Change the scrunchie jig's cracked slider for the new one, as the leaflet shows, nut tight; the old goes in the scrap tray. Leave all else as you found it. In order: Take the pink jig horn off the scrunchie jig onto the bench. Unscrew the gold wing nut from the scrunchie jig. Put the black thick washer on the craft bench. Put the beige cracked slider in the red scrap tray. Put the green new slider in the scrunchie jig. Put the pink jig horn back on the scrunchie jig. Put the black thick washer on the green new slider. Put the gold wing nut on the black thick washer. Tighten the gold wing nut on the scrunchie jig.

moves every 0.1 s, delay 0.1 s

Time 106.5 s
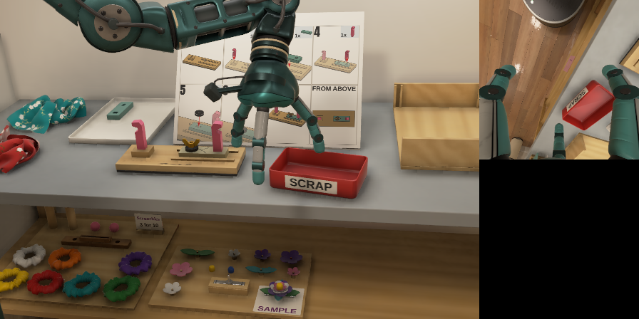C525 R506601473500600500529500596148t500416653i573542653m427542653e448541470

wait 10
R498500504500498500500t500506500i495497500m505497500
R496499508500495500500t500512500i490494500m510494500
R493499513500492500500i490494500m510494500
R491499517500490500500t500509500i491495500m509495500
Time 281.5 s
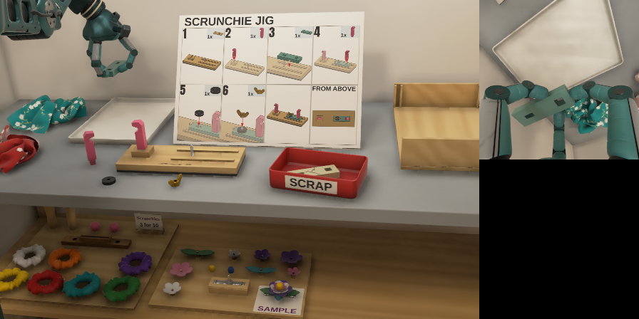C525 R412602607500600500405500469037t500473636i523513636m476514637e394549535

R500478499i500498500m503496498e500479500
R500478500i500498500m503496498e500478500
R500479500t500503499i500498500m503496498e500478500
R500479500i500498500m503497498e500478500
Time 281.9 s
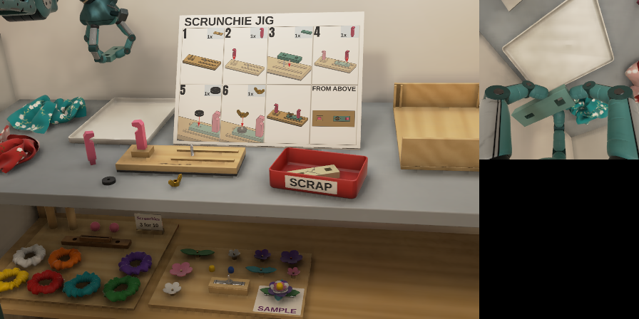C525 R412592606500600500405500469037t500473636i523513637m476514637e394540535

R500478500i500498500m503497498e500478500
R500478500i500498500m503497498e500478500
R500478500i500498499m503497498e500478500
R500479500i500498499m503497498e500478500
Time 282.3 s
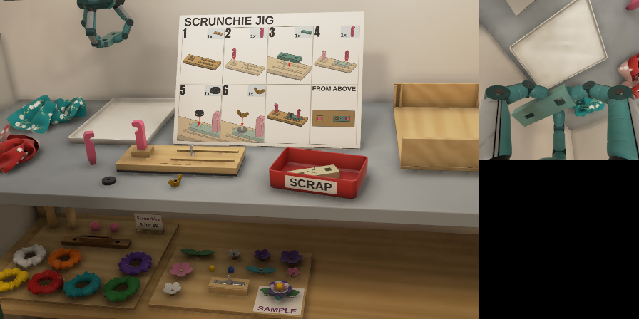C525 R412583606500600500405500469037t500473636i523513637m476514637e394530535

R500477500i500498499m503497498e500478500
R500478500i500498500m503497498e500479500
R500479500i500498500m503497498e500479500
R500479500i500498500m503497498e500479500
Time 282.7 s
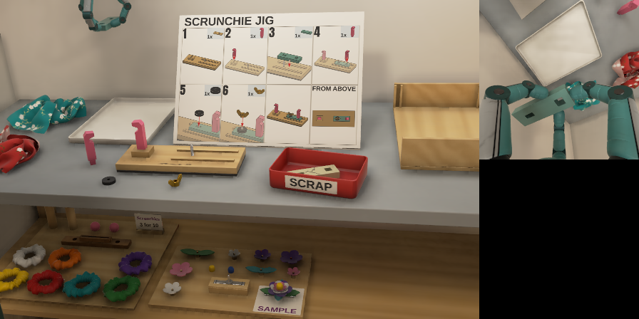C525 R412573607500600500405500469037t500473636i523513636m476514636e394520535

R500478500i500498500m503497498e500479500
R500479499i500498500m503497498e500480500
R500480499i500498500m503497498e500479500
R500481500i500498499m503497498e500478500
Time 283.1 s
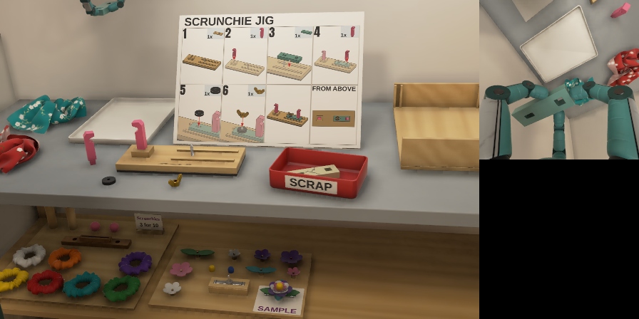C525 R412564606500600500405500469037t500473636i523513637m476514636e394511535

R500484500i500498499m503497498e500479500
R500488500i500498499m503497498
R500493500i500498500m503497498e500492500
Ri500498500m503497498
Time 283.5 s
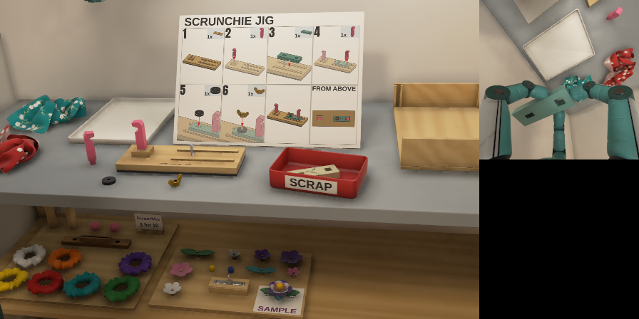C525 R412557606500600500405500469037t500473636i523513636m476514636e394503535

Ri500498500m503497498
Ri500498500m503497498
Ri500498500m503497498
Ri500498500m503497498
R500499499500501500500i500498499m503497498
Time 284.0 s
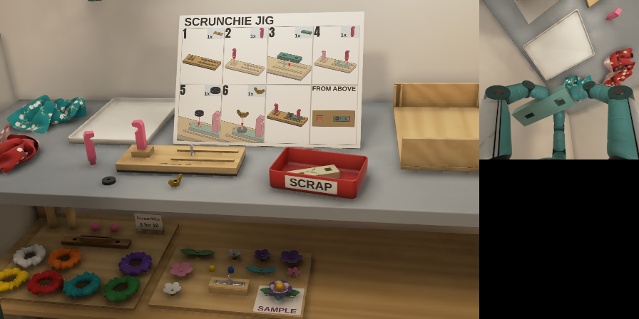C525 R412556606500600500405500469037t500473636i523513636m476514636e394502535

R500501497500503500500i500498499m503497498
R500503494501505500500i500498499m503497498
R500506491501508500500i500498500m503497498
R500509489502511500500i500498500m503497498
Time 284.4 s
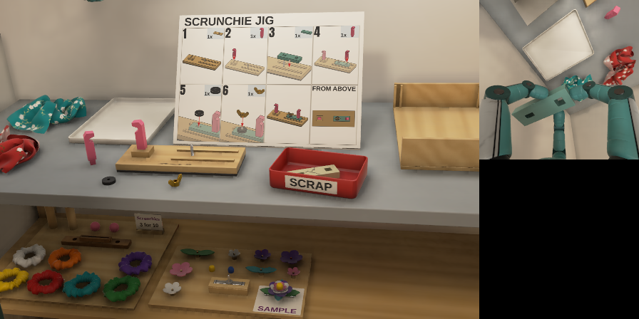C525 R412557605500600500404500473037t500473636i523513636m476514636e394504534

R501510487505514500500i500498500m503497498
R501511484508515500500i500498500m503497498
R502510484510514500500i500498500m503496498
R502509485512513500500t500504498i499497499m503496497
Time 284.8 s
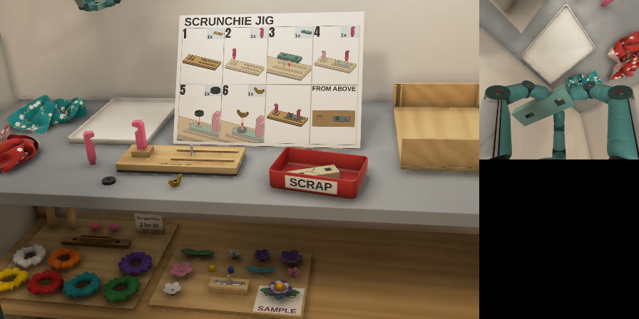C525 R412561600501600508400501493037t500473636i523513636m476514636e393517529

R502508486514512500500i500498500m503496498
R502509487514512501500t500503498i500498499m503496498
R503509487513512502500i500498499m503497498
R503508486513511502500i500498499m503497498
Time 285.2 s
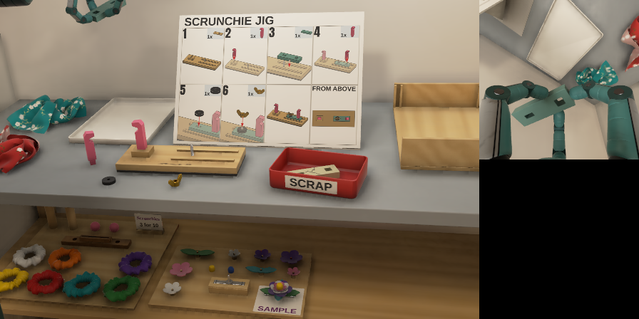C525 R413565594504596528401500512037t500473636i523513636m476514636e393533518

R503508486513511502500i500498500m503497498
R503509486513512503500i500498500m503497498
R503509486513512504500i500498500m503497498
R503508485512512505500i500498500m503497498
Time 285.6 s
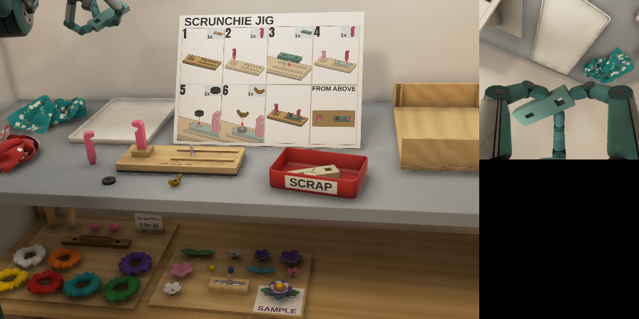C525 R414569588507589546405492529037t500473636i523513636m476514636e393544507

R503508485511513505500i500498500m503497498
R504508486511513506500i500498500m503497498
R505509486510513507500i500498500m503497498
R506510485509514508500i500498500m503497499
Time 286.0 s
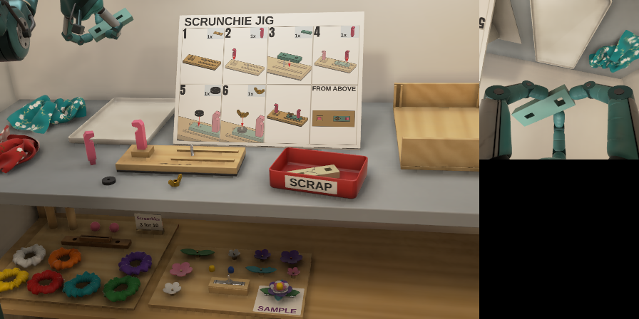C525 R416572582511579560413478544037t500473636i523513636m476514636e394551496

R508509484508514508500i500498500m503497499
R509509483507514509500i500498499m503496498
R510508483507514510500t500503499i500498500m503497498
R511508483506514509500i500498500m503496498
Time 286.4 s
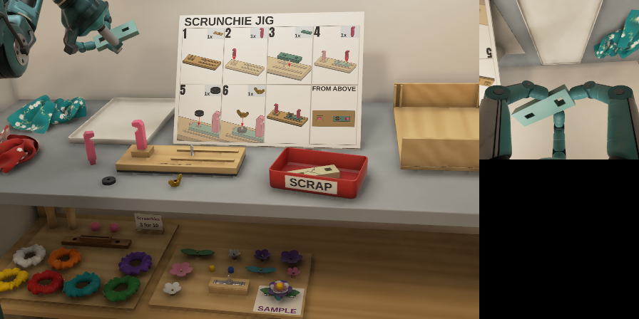C525 R419576576515573567428461558037t500473636i523513636m476514636e395555488

R512508482505514509500i500497499m503496497
R512508482505514510500t500504498i499497499m504496497
R513509482505514510500i499497499m504495498
R515509482505514510500i499497499m504495498
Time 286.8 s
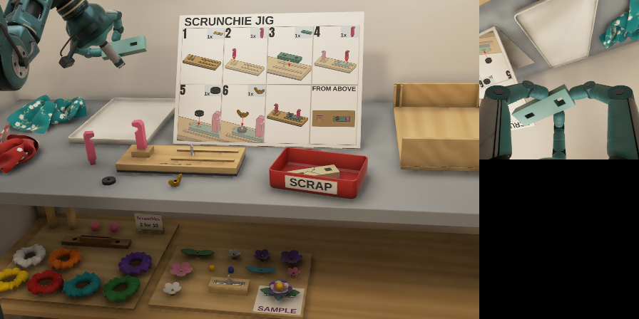C525 R424580568519569570449446567037t500473636i523513636m476514636e397558480

R515508483504515510500i499497500m504495498
R515507484504515509500i499497499m504495497
R515507484504515509500i500497499m504495497
R515507484504515510500i500497499m504495497
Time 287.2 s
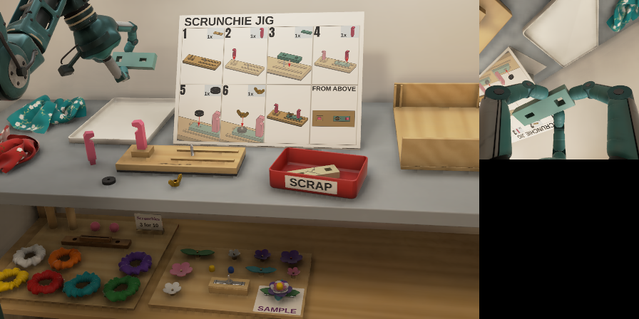C525 R431583560525567570473435572037t500473636i522513636m476514636e398560474

R515506484504515510500i500497500m504495498
R515506485504514509500i500497500m504495497
R515505486504514509500i500497500m504495497
R515504488504515510500i500497499m504495497
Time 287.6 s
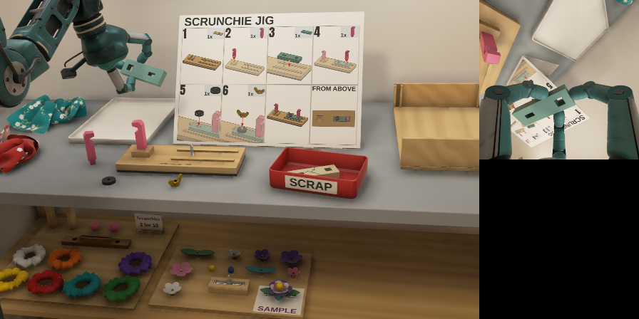C525 R438586553530567568500429570037t500473636i523513636m476514636e399561470

R515505489505515510500i500497499m504495497
R515505490505515510500i500497499m504495497
R515504490504514510500i500497500m504495498
R515503490504514509500i500497500m504495498
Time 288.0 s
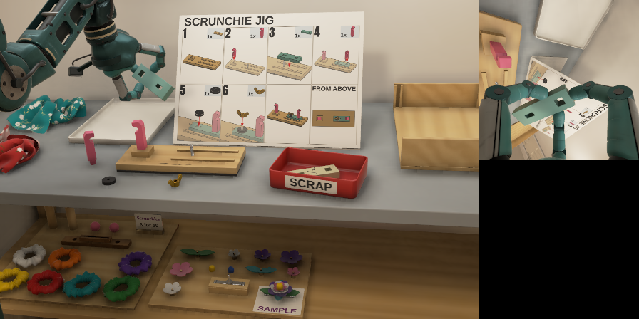C525 R445588548535567565527426562037t500473636i522513636m476514636e401561467

R515504490505515509500i500497500m504495498
R515504490505515509500i500497500m504496498
R515504490504515509500i500497499m504495497
R515504491504515510500i500497499m504495497
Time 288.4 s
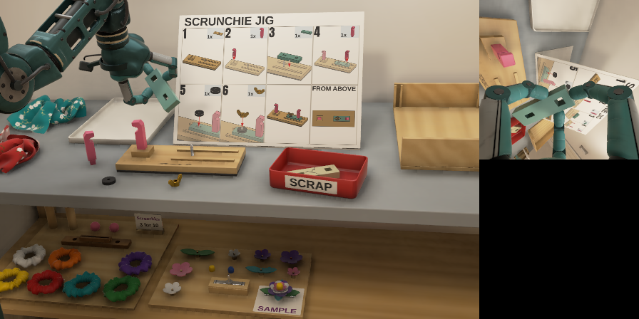C525 R452590544540568561550428548037t500473636i523513636m476514636e402561466

R516504491505515510500i500497499m504495497
R516504491505514509500i500497499m504495497
R515503492504514509500i500497500m504495497
R514503492504515510500i501498500m503496498
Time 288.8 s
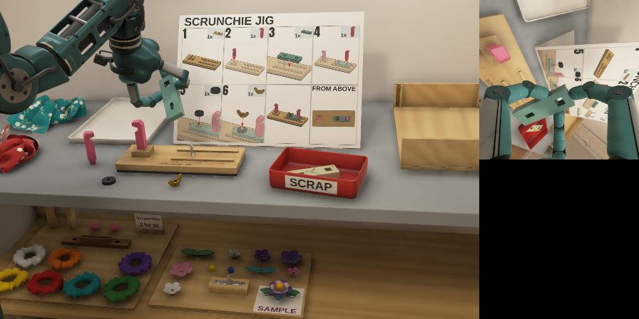C525 R459592539543570557569434529037t500473636i522513636m476514636e404561465

R514504492504515510500t500503498i501498500m503496498
R513504493503515510500i500498499m503496497
R512504494503515510500i500498500m503496498
R512503495503514510500i500498500m503496498
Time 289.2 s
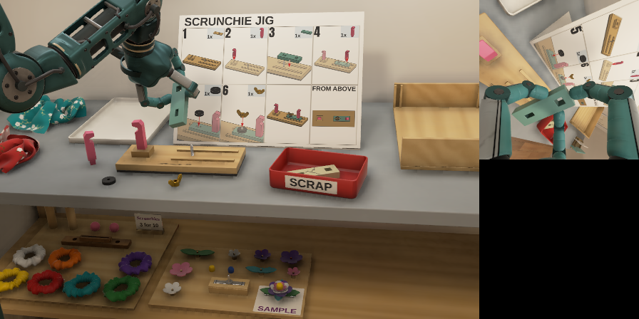C525 R465594536544574551583445508037t500473636i523513636m476514636e407561466

R511504495503514511500i501498500m502497498
R511504495502514511500i500498500m502497499
R510504495501514511500i500498500m503497499
R510504495501515511500i500498500m503497499
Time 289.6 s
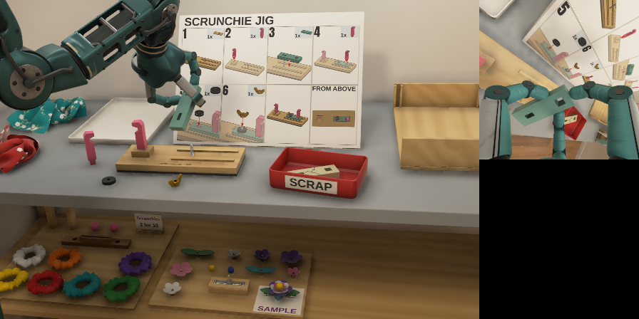C525 R470596533542579544590459487037t500473636i523513636m476514636e411560467

R510503496500515511500i500498500m503497499
R509503496499514511500i500498500m503497498
R509503496499514511500i500498500m503497498
R509503496498514511500t500503499i500498499m503497498
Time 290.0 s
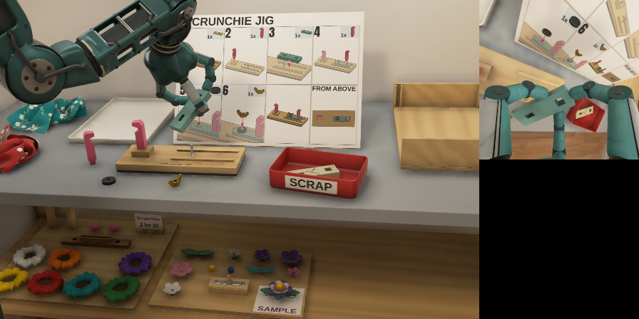C525 R474598531537586535591475467037t500473636i523513636m476514636e416558469

R508502497497514511500i500498499m503497498
R507502498497514511500i500498499m503497498
R507503498496514511500i501498500m503497498
R506503498496513511500i501498500m503497498
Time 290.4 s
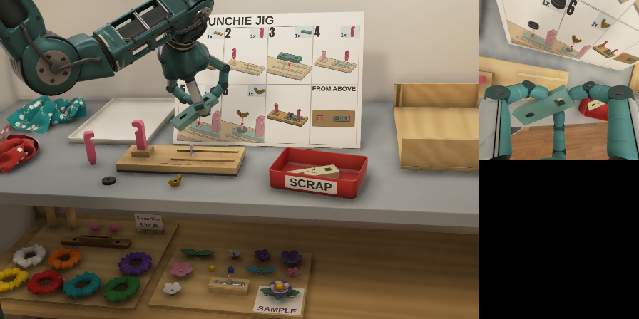C525 R477599530528593525585488448037t500473636i523513636m476514636e421556471

R506503498496513511500i501498500m503497498
R505504498495514511500i500498500m503497498
R504504499495514510500i500498500m503497498
R502504499495514509500i500498500m503497498
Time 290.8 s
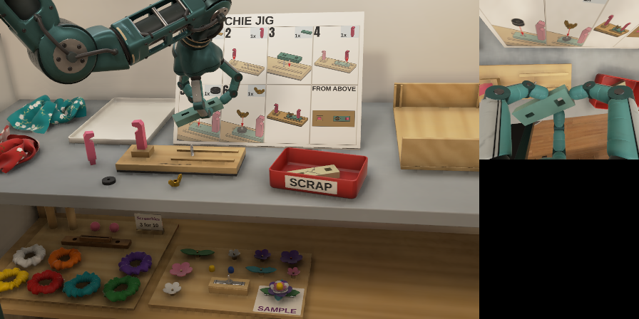C525 R480601528516598513573498432037t500473636i523513636m476514636e428552474

R501505500495516508500i500498499m503497498
R501506501496516507500i500498499m503497498
R501508500497516505500i500498499m503497498
R501510500497517504500i501498500m503497498
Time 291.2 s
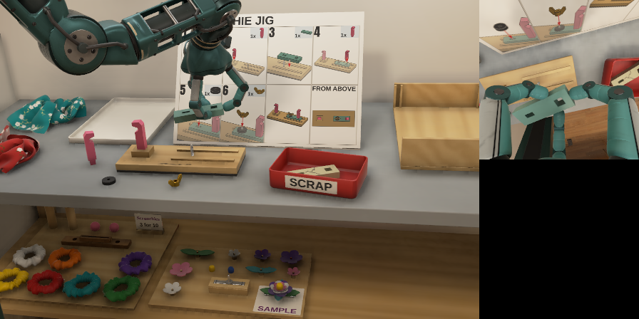C525 R480603528505600504555501417037t500473636i523513636m476514636e431550476

R500513500498515503500i501498500m503497498
R500515500499512501500i501498500m503497498
R499515499500508500500i500498500m503497498
R499513499500503500500i500498500m503497498
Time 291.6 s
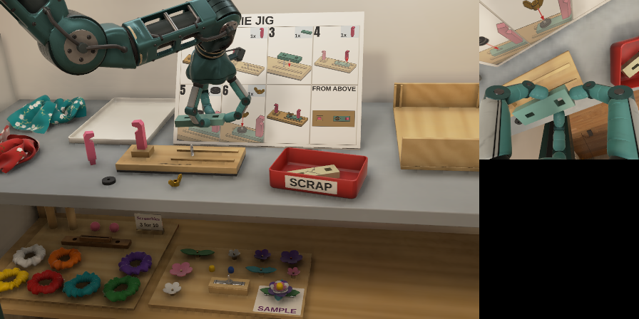C525 R480609528500600500535500406037t500473636i523513636m476514636e430551476

R500508499i500498500m503497498
Ri500498500m503497498
Ri500498500m503497498
Ri500498500m503497498
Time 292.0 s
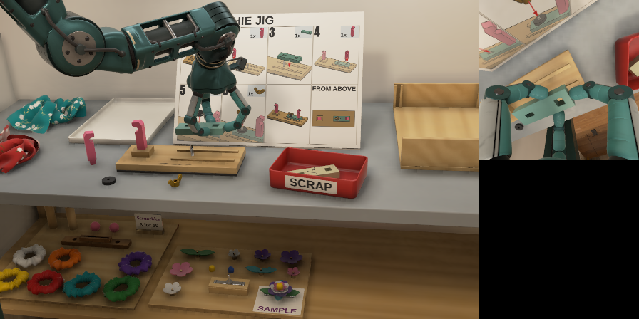C525 R480613528500600500532500405037t500473636i523513636m476514636e430551476

R499500500i500498500m502497498
R500502501500500501500i500498500m502497498
R500505502501500502500i500498500m503497498
R501507502i500498500m503497499
R501509501501500502500i500498500m503497499
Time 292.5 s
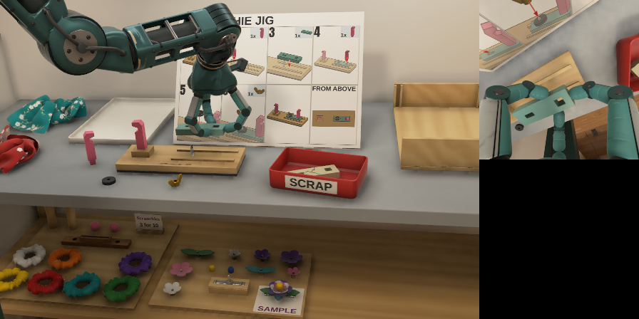C525 R480614528499600500532501405037t500473636i523513636m476514636e431550476

R501509501i500498499m503497498
R500508500i500498499m503497498
R499506499i500498499m503497498
R500504500t500503498i501498500m503497498
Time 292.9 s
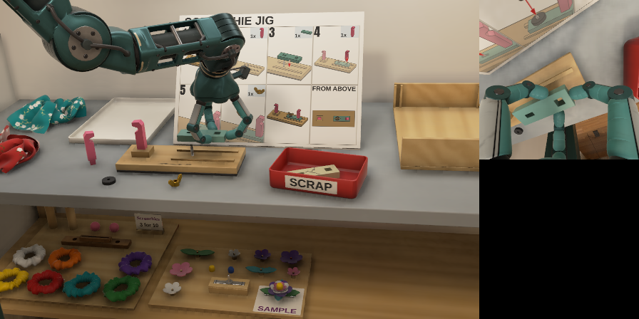C525 R480618528497600501532502405037t500473636i523513636m476514636e432549477

R500503500i501498500m503497498
Ri501498500m503497498
Ri500498500m503497498
Ri500498500m503497498
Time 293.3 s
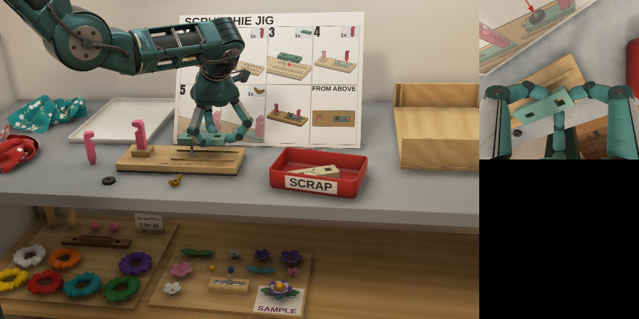C525 R480619528497600501532502405037t500473636i523513636m476514636e432549477

Ri500498500m503497498
Ri500498500m503497498
R500500499i500498500m503497498
R500502499i500498500m503497498
R500504500i500498500m503497499
R500503500i500498500m503497499
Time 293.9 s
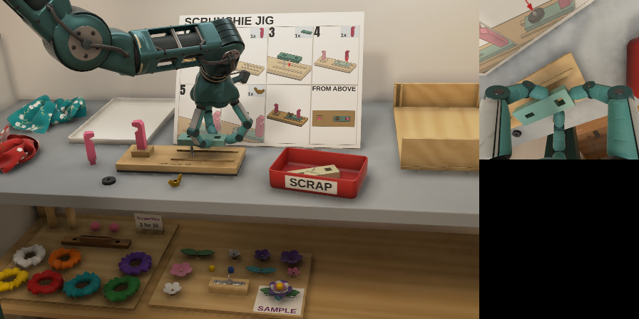C525 R480620528497600501532502405037t500473636i523513636m476514636e432549477

R500503500i500498500m503497499
R500504500i500498500m503497498
R501503500i500498500m503497498
R500502500i500498500m503497498
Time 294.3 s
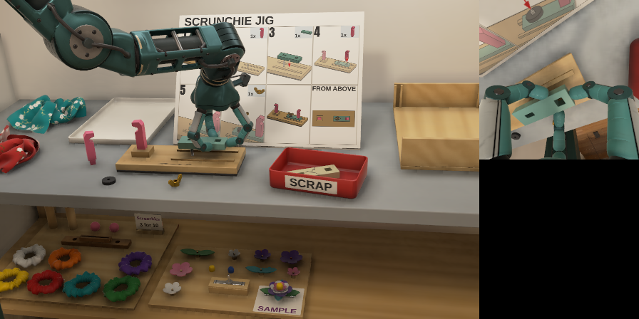C525 R480622528497600501532502405037t500473636i523513636m476514636e433549477

Ri500498499m503497498
Ri500498499m503497498
Ri500498499m503497498
Ri501498500m503497498
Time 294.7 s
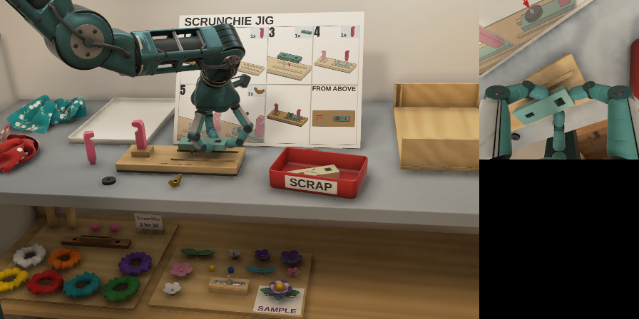C525 R480622528497600501532502405037t500473636i523513636m476514636e433549477

R500501500i501498500m503497498
R500503500i501498500m503497498
R500504500i500498500m503497498
R500504500i500498500m503497498
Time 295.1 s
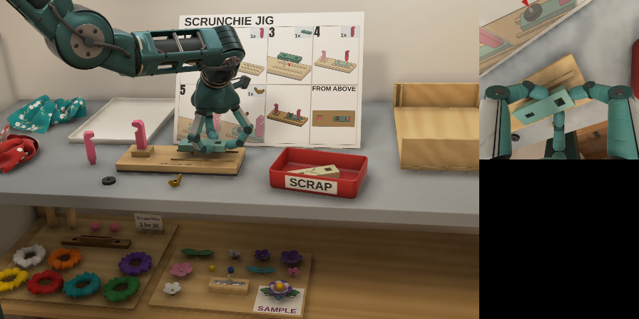C525 R480623528497600501532502405037t500473636i523513636m476514636e433549478

R500504500i500498500m503497498
R500504500i500498500m503497498
R501504500i500498500m503497498
R501504500i500498500m503497498
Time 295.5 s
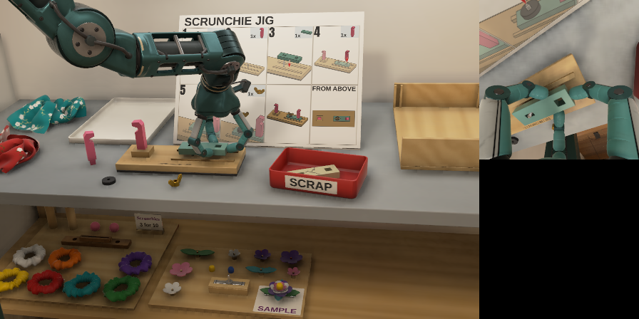C525 R480625528497600501532502405037t500473636i523513636m476514636e434548478

R500503500i500498499m503497498
R499502500i500498499m503497498
R500502500i501498500m503497498
R499503500t500503499i501498500m503496498
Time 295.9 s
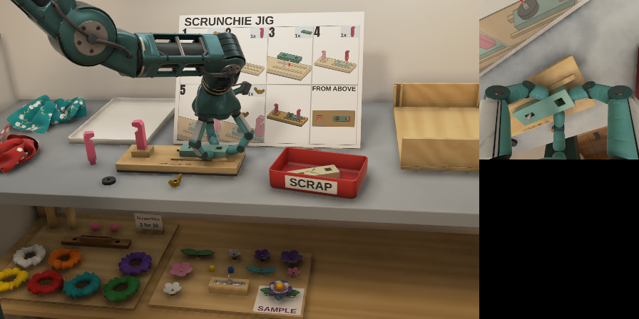C525 R481626528497600501532502405037t500473636i523513636m476514636e434548478

R500499500i501498500m503496498
Ri500498500m503496498
R500500500i500498500m503496498
Ri500498500m503496498
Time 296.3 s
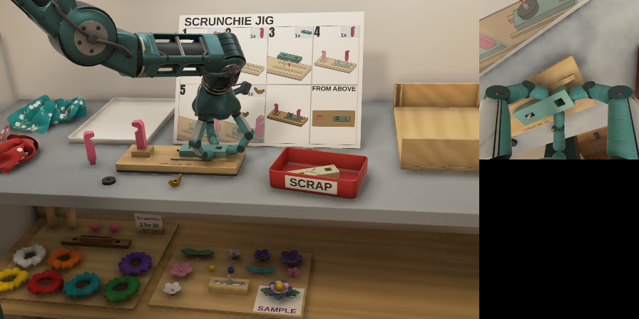C525 R481626528497600501532502405037t500473636i523513636m476514636e435548478

Ri500498500m503496499
Ri501498500m503496499
Ri501498499m503496498
R499501500i500498500m503496498
Ri500498500m503496498
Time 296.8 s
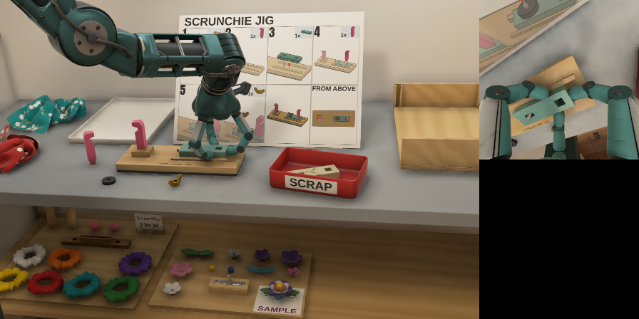C525 R481626528497600501532502405037t500473636i523513636m476514636e434548478

Ri500498500m503496498
Ri500498500m503496498
R500501500i501498500m503496498
Ri501498500m503496498
Ri500498500m504496498
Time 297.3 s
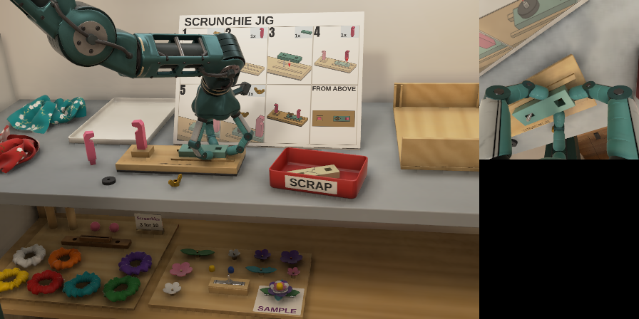C525 R480626528497600501532502405037t500473636i523513636m476514636e434548478

Rt500502499i500499499m502497498
Rt500501500i500499500m501499500
Rt500499500i501500500m499500500
Rt500498500i502501500m499501500
R500501500t500497500i503501500m498501500
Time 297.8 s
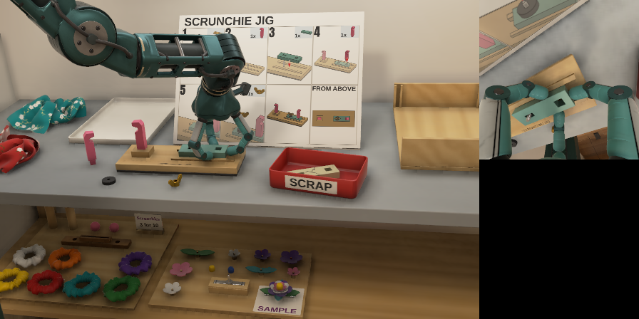C525 R480626528497600501532502405038t500472636i523513636m475514637e434548478

Rm498501500
hold
Rm498501500
Rm498501500
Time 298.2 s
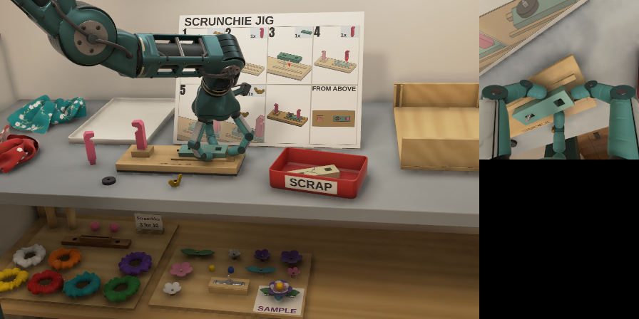C525 R480626528497600501532502405043t500470636i525515636m474515636e435548478

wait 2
Rm499501501
R500499499
R500498498
Ri501501500m501500500
R499499498
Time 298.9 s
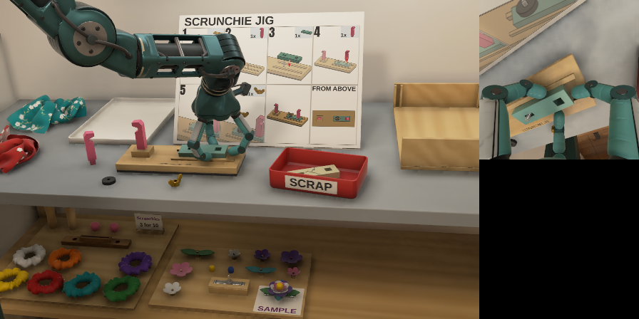C525 R480626528497600501532502405045t500469636i525515636m472516637e434548478

R499500498
R500500498
R500500498
hold
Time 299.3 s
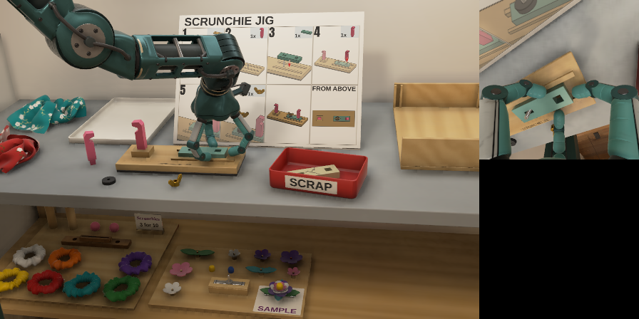C525 R480626527497600501532502405045t500469636i526515636m473516637e434548477

R500500500t500501500
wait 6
R500500501
R500498502
R500494502t500501501
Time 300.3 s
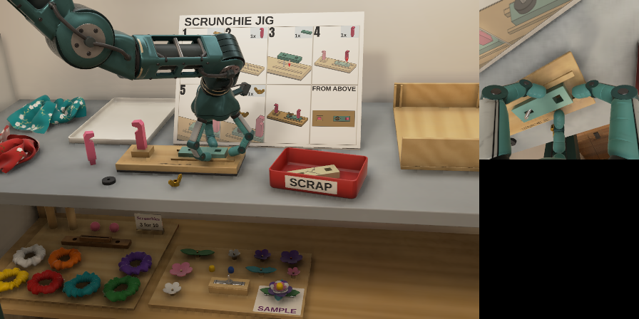C525 R480626527497600501532502405045t500469636i526515636m473516637e434548477

R500490501
R499488501t500499500
R497487500500499500500t500499500
R498492500
